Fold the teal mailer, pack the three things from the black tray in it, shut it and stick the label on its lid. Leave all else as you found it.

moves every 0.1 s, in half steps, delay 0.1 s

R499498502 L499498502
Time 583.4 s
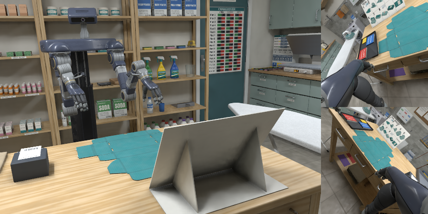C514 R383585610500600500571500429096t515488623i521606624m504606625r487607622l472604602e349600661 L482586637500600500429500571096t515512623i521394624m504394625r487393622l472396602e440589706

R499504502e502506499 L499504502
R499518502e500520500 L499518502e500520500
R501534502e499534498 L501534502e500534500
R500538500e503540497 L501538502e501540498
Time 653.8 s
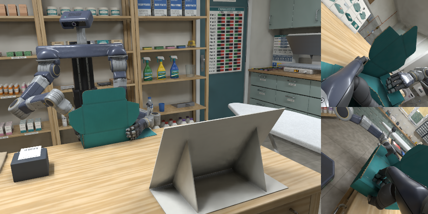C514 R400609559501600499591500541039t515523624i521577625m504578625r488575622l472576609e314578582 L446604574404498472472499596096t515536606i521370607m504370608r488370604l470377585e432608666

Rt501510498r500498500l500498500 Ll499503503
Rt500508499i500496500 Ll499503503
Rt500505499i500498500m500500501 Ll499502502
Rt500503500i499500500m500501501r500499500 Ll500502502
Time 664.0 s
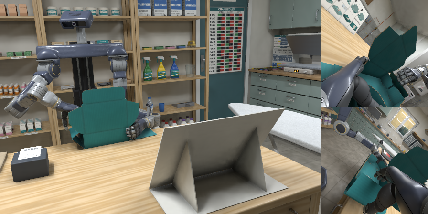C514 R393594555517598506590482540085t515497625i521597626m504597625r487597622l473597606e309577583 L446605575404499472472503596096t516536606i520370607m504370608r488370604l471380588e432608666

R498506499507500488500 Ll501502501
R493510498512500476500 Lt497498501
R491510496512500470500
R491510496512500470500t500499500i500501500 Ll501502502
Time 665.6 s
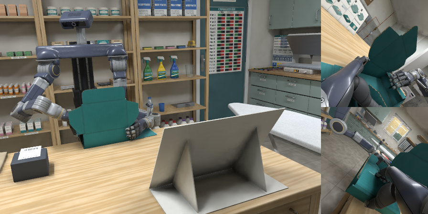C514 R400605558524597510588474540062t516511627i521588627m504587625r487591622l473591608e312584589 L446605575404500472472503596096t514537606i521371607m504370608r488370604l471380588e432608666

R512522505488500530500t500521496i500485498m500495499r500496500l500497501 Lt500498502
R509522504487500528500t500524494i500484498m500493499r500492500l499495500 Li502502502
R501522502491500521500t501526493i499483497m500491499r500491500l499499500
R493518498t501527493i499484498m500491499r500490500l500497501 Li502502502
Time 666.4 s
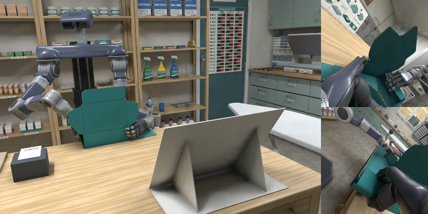C514 R400608558506600501591494542044t515518624i520581625m504573623r487578622l472592608e313579583 L446605575404499473473503596096t515536606i522370607m504370608r488370604l471380588e432608666

R483514492516502469500
R483512490516502469500t502526494i500483499l500494502
R483514490514502469500e492526531 Li500502501
R485514492513502473500
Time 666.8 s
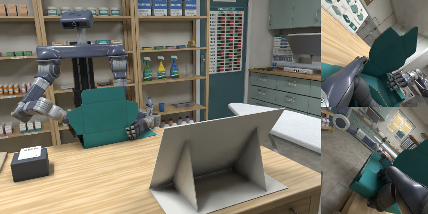C514 R399609558526596510587472540046t515517624i520582624m504573623r487578621l472593608e312585589 L446605575404499473473503596096t515536607i522371607m504370608r488370604l471380588e432608666

R490516494509502487500
R495516497502502501500t502526494l501494502 Li500501501
R498514499495502518500
R499514498491502527500
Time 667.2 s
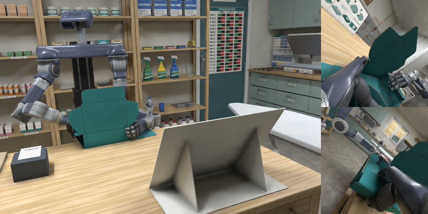C514 R398608557530595511586468539045t515517624i520582625m504573623r487577621l472594608e310586591 L446605575404499473473503596096t515536607i521371607m504370608r488370604l471380588e432608665

R499512498488502532500l500498501 Lt499499500
R501510498489502534500i500487498r500497500
R502506499489502534500i500490499r500499500 L496522501
R502504501489502534500 Li500501501
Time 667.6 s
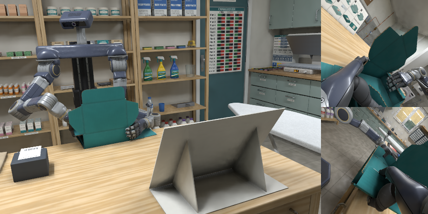C514 R398610557508600501591493541038t516521623i521574624m504573623r487573621l473599605e312581585 L446605575404500472472503596096t514537606i521370607m504370608r488370604l471380588e432608666

R502504499492502525500t500520496i500493500r500503501l499494503e511470472 Lt500499501
R500504500
Rt499519496i500490499r500501500 Lt501499502
Lt501498502
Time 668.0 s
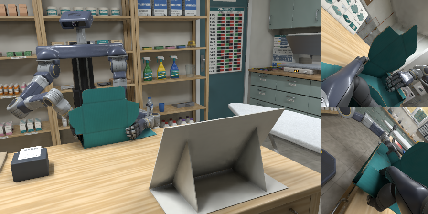C514 R398609557499600496591502541038t517522623i521577624m504573623r487576622l472600605e313577582 L446605575404500472472503596096t514537606i521370607m504370608r488370604l471380588e432608666

Rt499514497i500492499r500499500l500495502
R500504500502502508500t500505499i500498500l500498501
R502502499504502505500t500499500i500501500m500501500r500502501l500501500 Li501502502
R507498502504502501500t500498500i500503500m500502500r500503500l500501499
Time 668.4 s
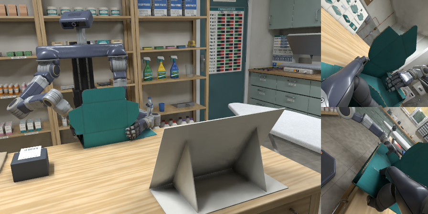C514 R398610557500600498591501541040t517520623i521577624m504573623r487575622l473601604e313577582 L446605575404500473473503596096t515536606i521370607m504370608r488370604l471380588e432608666

R514492506505502495500t500498500i500504500m500504500r500505500l499502499 Li501503502
R519488509506502490500t500498500i500504500m500505500r500505500l499502499
R522484511507500488500t499488501i500512501m500514501r500512500l499503499
R524478512508500483500t499480501i500524501m500521502r500516500l499503499
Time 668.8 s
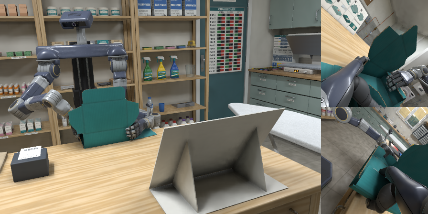C514 R401608559506600502591493541053t517512623i521582624m504577623r488580622l472603603e313579583 L446605575404500472472503596096t515536606i521370607m504370608r488370604l471380588e432608666

R524476510509500481500t499491502i500513502m500505501r500503500 Lt501499501
R514470506512500476500t498492500i500504499m500506500r500505499l500501499
R502468499512500470500t499498500i500496500m500495500r500497499l500497502
R488478493514500469500i500494499m500495500r500496500l501491505
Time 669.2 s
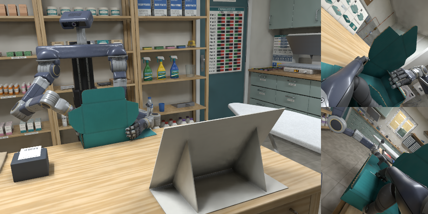C514 R405602561523597510588475540083t515495624i521596627m504590625r487590622l472605602e314582585 L446605575404500472472503596096t515536606i521370607m504370608r488370604l471380588e432608666

R478490489513500472500t500502500i500491499m500495500r500495500
R478500489510500476500i500490499m500495500r500495500l501492504e488518524
R481504493509500481500t500503501i500501500m500500501r500498500l500490504
R488504495506500490500t500510502i500502501m500498500l500490503 Li500503502
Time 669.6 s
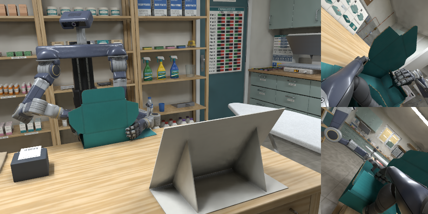C514 R401599559542589518581454537076t515495624i521587625m504585625r488585621l473595607e312587591 L446605575404500472472503596096t515536606i521370607m504370608r488370604l471380588e432608666

R498502499501500498500t501521502i500496501m500496499
Rt501533500i500486500m500492498
Rt501533499i500487500r500496500 Li500502501
Rt501523500i500493500m500496499r500496500
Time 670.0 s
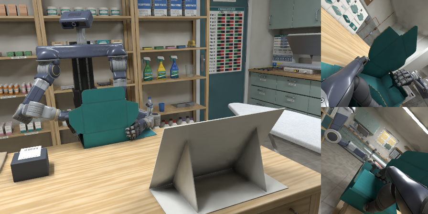C514 R400600558545587519580451536067t515501625i521585626m504582625r488586622l473588609e312588592 L446605575404500472472503596096t515536606i521371607m504370608r488370604l471380588e432608666

R507498504501500502500t500507500i500499500m500500501r500499500l500499500
R512496505t500498500i500503500m500503500r500502500
R506486500505500488500t500497500i500505500m500504500r500504500l500501500
R495480495510500476500t500503500i500499499m500499500r500499500l500496500
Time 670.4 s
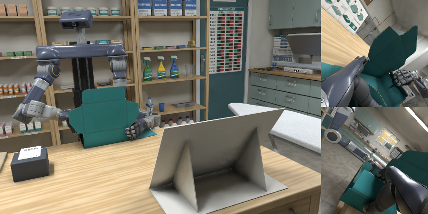C514 R401599559545587519580451536071t515498625i521586626m504583625r487586622l473588609e312588592 L446605575404500472473503596096t515536606i521371607m504370608r488370604l471380588e432608666

R486488494511500472500t500518501i500491499m500494500l500493500
R481500493511500472500t501531499i500484498m500490499
R479504491513500472500t501536499i500485499m500491499r500496500l500498500 Li500501502
R483506492513500473500t501536498i500486499m500491499r500495500l500499500
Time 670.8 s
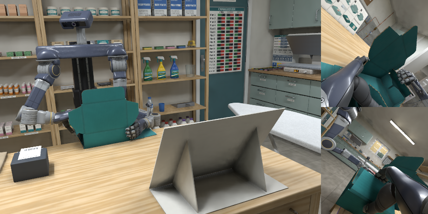C514 R398597557562574526568433531068t515498625i521583625m504580625r487585622l473582609e313591595 L446605575404500472472503596096t515536606i521371607m504370608r488370604l471380588e432608666

R493504498508500483500l500498500
R502502501m500493499r500496499
Rr500496499
R507502502502498499500t501533498m500495499
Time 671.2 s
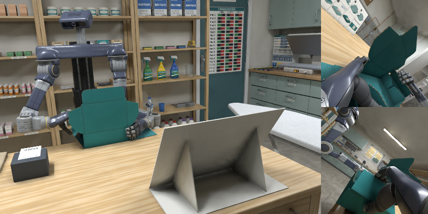C514 R396597556569567528561426528065t515500625i521582625m504578625r487583622l473582609e314593598 L446605575404500472472504596096t515536606i521369607m504370608r488370604l471380588e432608666

Lt500499501
R507500504t501531498i499489499r500496500
R507500504t501530499
Rt501529499i499490500 Li500503502
R502500501500500500500
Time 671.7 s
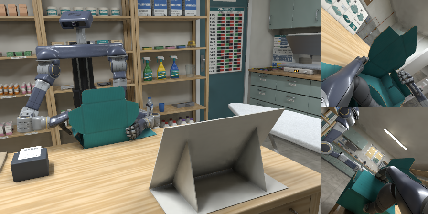C514 R396597556568567529561426528065t515500625i521581625m504578625r487583621l473582609e314593597 L446605575404500472472504596096t515536606i521369607m504370608r488370604l471380588e432608666

hold
Li500503501l500503503
hold
Rt501525500i500492499m500497499 Li501503501
Rt500510501i500497500m500499500r500499500
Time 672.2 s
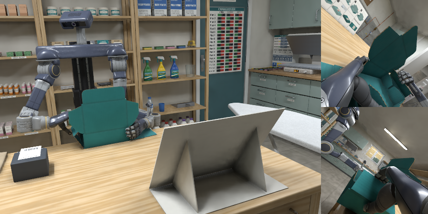C514 R395597556568568528561426528064t515500625i520581626m504578625r487582622l473581609e314593597 L446605575404500472472504596096t515536606i521371607m504370608r488370604l471380588e432608666

Rt500499500i500501500m500501500r500501500l500501500 Lt500499500
Rt500498500i500502500m500502500r500502500l500502500
Rt500498500i500503500m500503500r500503500l500504500 Li500501501
Rt500498500i500504500m500504500r500504500l500504500
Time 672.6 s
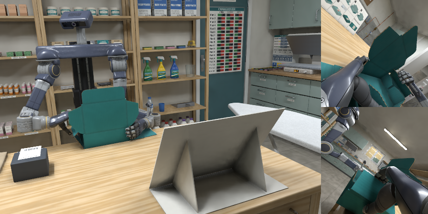C514 R396597556568567529561426528070t515496624i521583626m504580625r487584622l473582609e314593597 L446605575404500472472503596096t515537605i521372607m504370608r488370604l471380589e432608666

Rt500492499i500517500m500518500r500516500l499516496 Lt500498502i500500501
Rt500491498i500517500m500525500r500516500l499521492 Ll501502502
Rt500494499m500520500l499516494
Ri500506499r500508499l500506497 Lt500498502
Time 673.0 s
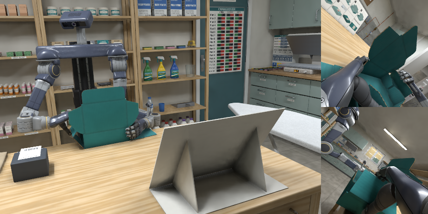C514 R396597556568567529561426528096t515488623i521601626m504600626r487599622l472601604e314593598 L446605575404500472472504596096t515537606i521370607m504370608r488370604l471380588e431608666

hold
hold
Rl500498501 Lt499498502
R493488498502500499500m500499500
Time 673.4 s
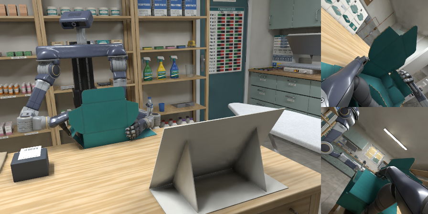C514 R396597556568567529561426528096t515487623i521603625m504605625r487605621l472603603e314593598 L446605575404500473473504596096t515536606i521370607m504370608r488370604l471380588e432608666

R480476495t500507502i500499500m500498500r500496500l500500501
R456484483506500490500t500516502i500491500m500490500r500488500l500495503
R434504473511498478500t500516501i500490500m500488500r500487500l500494503 Li500502502l501502502
R450512478511498472500t500512500m500488500r500487500 Lt500498501
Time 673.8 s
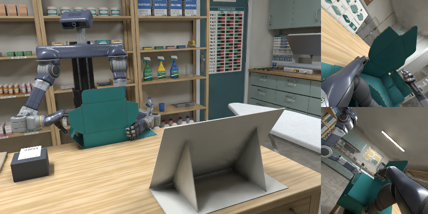C514 R389594554572562531557422526085t515497625i520596627m504599625r487597621l472600605e312592597 L446605575404500473473504596096t515536606i521370607m504370608r488370604l471380588e432608666

R485508492511500472500t500502499i500494499m500495500r500494500l500493503 Ll501502501
R504504499509500481500t500503500i500496500m500495500r500496500l500494503 Li500503502
Rt500503500i500501500m501500500 Ll501501501
R502500501t500508500i501500500m500499500
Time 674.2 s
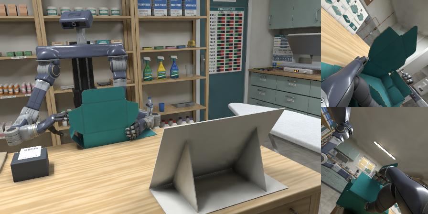C514 R385595552581547535543412520069t515505624i521589625m504590625r487588621l472592608e315593597 L446605575404500472472503596096t515537606i521370607m504370608r488370604l471380588e432608666

Rt500501500
Rt500504500i500495500m500498500 Ll501502502
Rt500497500i500498500m500497500
hold
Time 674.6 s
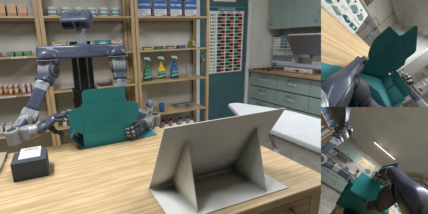C514 R385595552581547535543412520064t515509624i521587625m504589625r487588621l473589609e315593597 L446605575404500472472503596096t515537606i521370607m504370608r488370604l471379588e432608666

R502498501m500499500
Ll501501501
hold
hold
R514504505 L496520501504502515500t500497502
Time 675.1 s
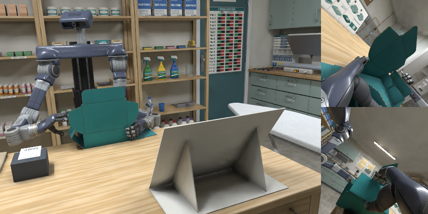C514 R385595552581547535543412520066t515507624i521587625m504587625r487588621l473589609e315593598 L446605575404500472472503596096t515537606i521370607m504370608r488370604l471379588e432608666

R525508510 Ll501501501
R535508513498500507500e501502504 Ll501501500
R540506516494500514500t500501500r500497500l500498500 Li500503501
R540506518488500524500t500506500i500497500m500498500r500494500l500495500 Lt501497503l501500500
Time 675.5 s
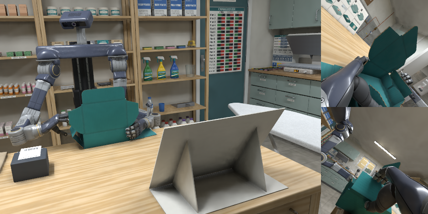C514 R390596554580549535544413520066t515506624i521587625m504588625r487588621l473589609e315594598 L446605575404499472472503596096t514536606i521370607m504370608r488370604l471379588e432608666

R540508518486500531500t500511500i500495500m500496499l500496500
R535508515486500533500t500512500i500494500m500494499l499499499 Li500501501l501501501
R530512512486502533500t501512500m500492499l499502498 L496520501
R521512509486502533500t501507500i500496500r500497500l499500498
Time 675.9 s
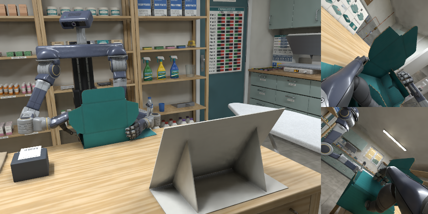C514 R397598557567568530562427529059t515512624i521584625m504587625r487582621l474581611e315593597 L446605575404499473473503596096t515536606i521371607m504370608r488370604l471379588e432608666

R512512507486500533500t500504500i500496500m500496500r500495500l499497498e487484483
R510514508486500533500t500504500i500495500m500496500r500494500l499496499e486480479 Ll501501501
R510516506486500533500m500496500l500497500
R509516504484500531500t501505499i500496499m500496500r500496500l500497500 Ll501502502
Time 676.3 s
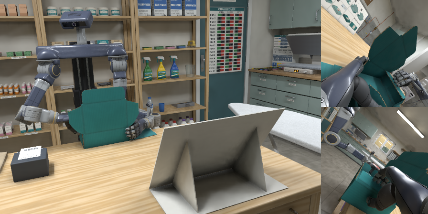C514 R400601558547586521578448535047t515518624i521580625m504581625r487578621l472579609e312590594 L446605575404499473473503596096t515536606i521371607m504370608r488370604l471379588e432608666

R509516504484500531500t501505499i500496499m500497500r500497500l500497500 Lt502498502
R507518504486500533500t500505499i500497500m500497500r500497500l500497500 Li501501502
R507522504485500535500r500497500
R509524504485500535500t500505500i500498500m500498500l500498500
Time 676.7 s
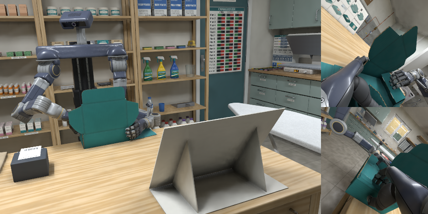C514 R400605558525596510588473540040t515522624i521575625m504577625r487573621l472575609e312585588 L446605575404499473473503596096t515536606i521370607m504370608r488370604l471379588e432608666

R511522503486500533500t500505500i500497500m500498500r500498500l500498500e512470470
R509514502491500519500t500507499i500497500m500497500l500498500
Rt501508499i500497500r500498500l500498500 Ll501502502
R502502501500500500500m500498500l500498500
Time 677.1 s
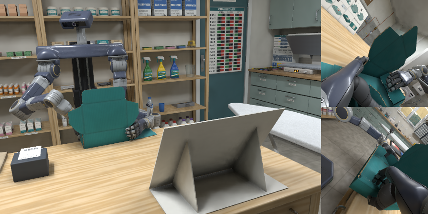C514 R401609559502600500591498541037t515522624i521573625m504574625r487571621l472573609e315579583 L446605575404499473473503596096t515536606i521369607m504370608r488370604l471379588e432608666

Rt500505499i500499500m500499500 Li500503502
Rt500503500i500501500 Lt502498501
R502502499t500505499i500499500 Li500503501l500502502
R498504499501500502500t501515497i500495499m500497499 Li500503501
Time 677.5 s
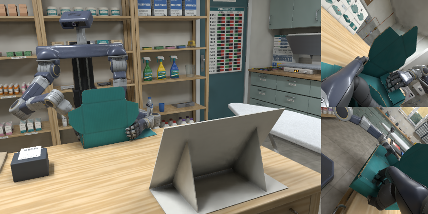C514 R401609559502600500591498541036t515522624i521573625m504573625r487570621l472571609e315579583 L446605575404499473472503596096t515537606i521370607m504370608r488370604l471380588e432608666

R491504496t501517496i500494499
R491504496501500496500t501517496i500492499m500496499r500498500l500499500
R491504498505500488500t501514497i500492499m500495500r500497500l500497500
R493502498509500479500t501513497i499491499
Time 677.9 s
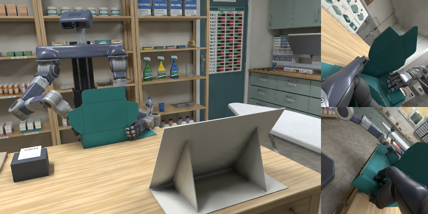C514 R399610558503600500591497541023t515531622i521569625m504570624r487569621l472571609e314579583 L446605575404499472472503596096t515537606i521371607m504370608r488370604l471380588e432608666

R493502498513500473500t502513497i499491498m500496500r500497500l500497500 Lt502497502i500501501
R495502497514500469500t502514496i500491498m500496499r500496500l500497500
R498504499514500469500t502514496i500491498m500495499l500496500
R500502500513500472500t502515495i500491498m500495499r500496500l500496500
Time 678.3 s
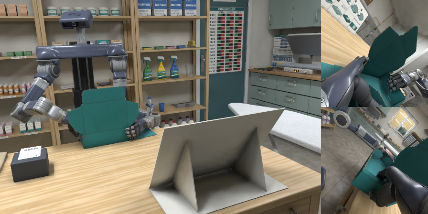C514 R397610557522597509589476539012t516537622i521563624m504564624r487565621l472567609e312585589 L446605575404500472472503596096t515536606i521371607m504370608r488370604l471380588e432608666

R501502502510498475500t502515495i499491497 Lt502497503
R505502503505498488500t502517494i499490497m500496499r500497500l500497500 L496520501504502515500
R507500502499500504500t502517494i500490497m500496499r501497499e496492493
R509498504493500519500t502518493i500489496r501496499l501497499 Li499501501
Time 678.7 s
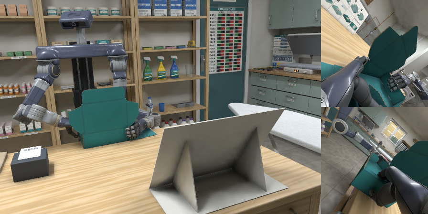C514 R397610557532594514585465538008t515538621i520561624m504562624r487562622l472564610e312589593 L446605575404500473473503596096t515536606i521371607m504370608r488370604l471380588e432608666

R509498504487500528500t502519492m500496498l501497499
R509500504486500531500t502519492 Ll500503503
R509500504486502531500t502521491i499488496m501495498l500499500
R509500504486502533500
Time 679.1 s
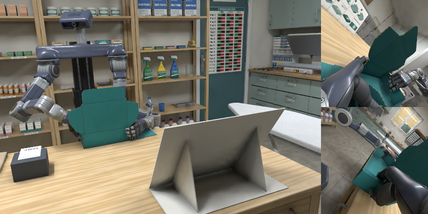C514 R397610557512599504590487541006t516539622i521559624m504560623r488560621l473561609e311583587 L446605575404499473473503596096t515536606i521370607m504370608r488370604l471380588e432608666

R509502504488500530500
R507502502493500519500t502522490i500489496m500496499l500499500
Rr500498500 Li500501502l500502502
hold
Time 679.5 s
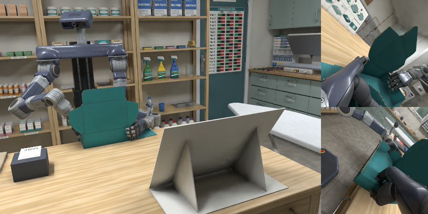C514 R397610557494600497591507540004t516539622i521558624m505558623r488559621l473561609e314577581 L446605575404499473473503596096t515536606i521370607m504370608r488370604l471380588e432608666

Rt502523490m500496499l500499500
R504502501500500500500r500498499
R504506501499500502500r500497499 L496520501506502515500
R504512501498498507500 L498520499
R504518501496498509500 L498520499506502515500i500503501
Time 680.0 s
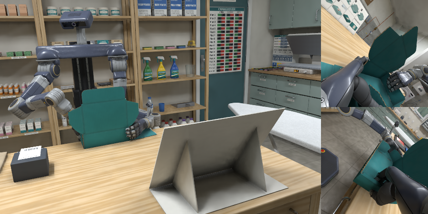C514 R397610557493600496591508540004t516539622i521557624m504558623r488558621l473560609e315577581 L446605575404499473473502596096t515536606i521369607m504370608r488370604l471380588e432608665

R504522501496500509500e503494495
R502524499t503524489i499489496m500496499l500499500 Li500503501
R502526499 Lt502498502
R502528499
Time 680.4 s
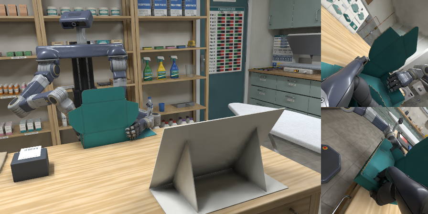C514 R397611557488599493591514540004t515538622i521557623m504557622r488557621l473560609e315575580 L446604575404499473473502596096t515536606i521371607m504370608r488370604l471380588e432608665

hold
Lt502498501
Li500501501
R499524498 L498518499506500513500
R499518496505500496500t503522490i500491497m500498500r500499500 L500504500509492510500
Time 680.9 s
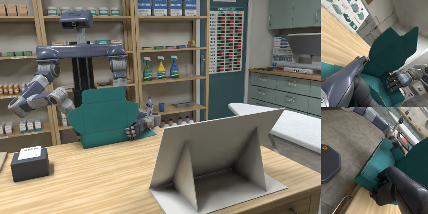C514 R397611557488599493591514540004t515538623i520556623m504557622r488557620l473559609e315575580 L446604575404499473473502596096t515536606i521371607m504370608r488370604l471380588e432608665

R499512496506500492500t502521491i500492497 L508488506512484505500
R497508497506500490500t502520492i500492498 L545486519511484495500
R498506499504500491500t502519493i500493498m500498500 L583490531510490485500t501497503i500503503m500504503r500504504l500498499
Rt502518493 L608494530511494478500t499501500i500504504m500505504l499496496
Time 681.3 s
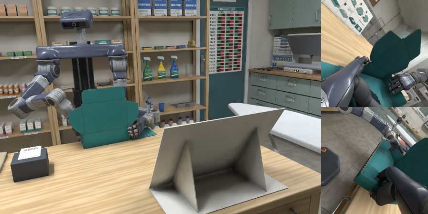C514 R397611557493600496591508541004t516538622i520557623m504558623r488557621l473559609e314577581 L450603576406504466466497594096t516535607i521372608m504370608r488370604l471381590e431609668

R500506500501502498500i500491497 L608488524510496476500i500508506m500508507r500508507l499496496
L585454528506496476500i500512509m500511509r500512509
Rt501517493i500492497 L550422538501494475500i500512509m500511509r500512509
L504418545497494474500i500511507m500512508r500512508
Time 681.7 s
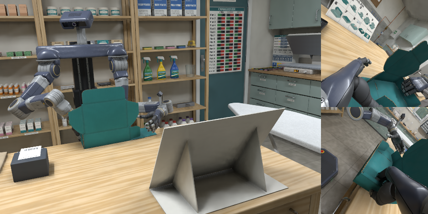C514 R397611557495600497591506541004t516538623i521557624m504558624r488558621l473559609e314578582 L472599583410522463461497592096t515536607i521380615m504378615r488378612l470378587e440605657

L467430545497496474500i500513507m500512507r500512507
L429456534497496474500i500513505m500513504r500512504
L403480523497496474500t500499501i500503501m500503500r500506502l500501501
L388492516497496476500t500493505i500500499m500499500r500503501
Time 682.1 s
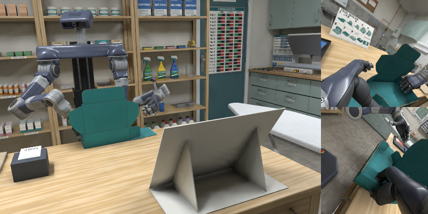C514 R397611557495600497591505540004t516538623i521557624m504558624r488558621l473559609e314578582 L467585591418539458457507590096t515536607i521395624m504393625r488393621l470378587e437607662

L387496513497496476500t500497504i500503501m500504501r500504500l501503504
L390498506497496476500t500490508m500502502l501510509
L392500499497496476500t500490507m500503500l501512510
L390502493496494476500t500489507m500503500l501511509
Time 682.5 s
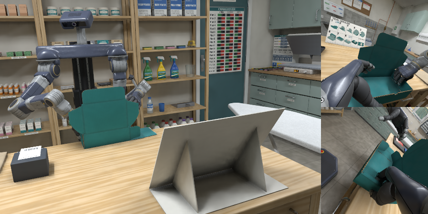C514 R397611557496600497591505540004t516538623i521557624m504558624r488558621l473559609e314578582 L443584593429554455456516589096t515530613i521399625m504397625r488399621l471382592e427609685

Rt502516494 L390506491495494474500t500488507l500510507
L393512490497496476500t500489506l500509506
L399518488497496476500t500486505l500505503
L400518484497496476500t500491502i500504500m500503500l500504502
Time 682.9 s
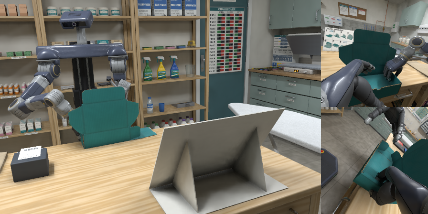C514 R397611557496600497591505540004t516538623i521557624m504558624r488558621l473559609e314578582 L419586591442565452457526587096t515516622i521401626m504400625r488400621l472397603e429606701

L400514482497494476500t500499501i500500499m500501500l500501501
L401518480497494476500t500496501i500499500
L404528475496494476500t500499501m500499500
L432534473496494478500t500497501i500499500
